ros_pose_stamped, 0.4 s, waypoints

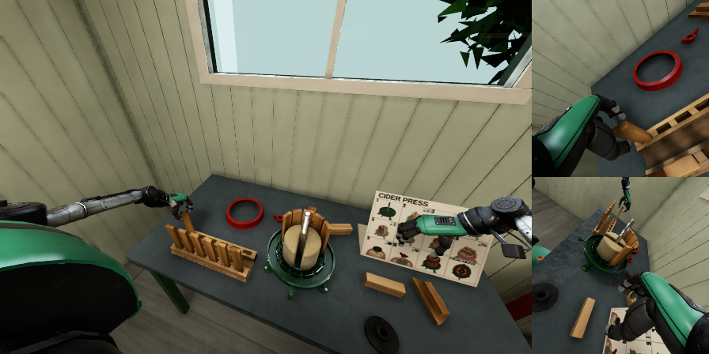R 563 -265 271, 0 0 -100, 13 99 0, 65, tips 15 6 124, 21 87 126, 4 87 126, -13 87 122, -27 89 109. L 449 588 169, 0 -1 -100, -100 -6 0, 35, tips 15 -21 124, 24 -72 125, 6 -72 125, -10 -40 66, -21 -39 59. Base. Camera 82 35 773, 75 32 -58, 39 -92 0
right_pose: {position: {x: 0.5633, y: -0.2653, z: 0.2711}, orientation: {x: 0.064, y: 0.998, z: 0.000, w: 0.001}}
right_gripper: {position: 0.0655}
right_thumb: {thumb_x: 0.0152, thumb_y: 0.0064, thumb_z: 0.1245}
right_index: {index_x: 0.0207, index_y: 0.0869, index_z: 0.1257}
right_middle: {middle_x: 0.0041, middle_y: 0.0869, middle_z: 0.1258}
right_ring: {ring_x: -0.0129, ring_y: 0.0868, ring_z: 0.1216}
right_little: {little_x: -0.0274, little_y: 0.0888, little_z: 0.1093}
left_pose: {position: {x: 0.4494, y: 0.5881, z: 0.1693}, orientation: {x: 0.726, y: -0.687, z: 0.002, w: 0.003}}
left_gripper: {position: 0.0355}
left_thumb: {thumb_x: 0.0147, thumb_y: -0.0215, thumb_z: 0.1240}
left_index: {index_x: 0.0239, index_y: -0.0719, index_z: 0.1255}
left_middle: {middle_x: 0.0062, middle_y: -0.0719, middle_z: 0.1250}
left_ring: {ring_x: -0.0100, ring_y: -0.0402, ring_z: 0.0659}
left_little: {little_x: -0.0213, little_y: -0.0392, little_z: 0.0593}
base: {forward: 0.0000, left: 0.0000, turn_left: 0.000}

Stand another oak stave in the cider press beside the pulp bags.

right_pose: {position: {x: 0.5632, y: -0.2655, z: 0.2715}, orientation: {x: 0.064, y: 0.998, z: 0.000, w: 0.001}}
right_gripper: {position: 0.0648}
right_thumb: {thumb_x: 0.0149, thumb_y: 0.0063, thumb_z: 0.1245}
right_middle: {middle_x: 0.0041, middle_y: 0.0871, middle_z: 0.1259}
right_ring: {ring_x: -0.0128, ring_y: 0.0876, ring_z: 0.1216}
right_little: {little_x: -0.0274, little_y: 0.0885, little_z: 0.1094}
left_pose: {position: {x: 0.4493, y: 0.5886, z: 0.1680}, orientation: {x: 0.726, y: -0.687, z: 0.001, w: 0.002}}
left_gripper: {position: 0.0284}
left_thumb: {thumb_x: 0.0147, thumb_y: -0.0255, thumb_z: 0.1240}
left_index: {index_x: 0.0239, index_y: -0.0669, index_z: 0.1255}
left_middle: {middle_x: 0.0062, middle_y: -0.0679, middle_z: 0.1250}
left_ring: {ring_x: -0.0100, ring_y: -0.0402, ring_z: 0.0663}
left_little: {little_x: -0.0212, little_y: -0.0393, little_z: 0.0593}
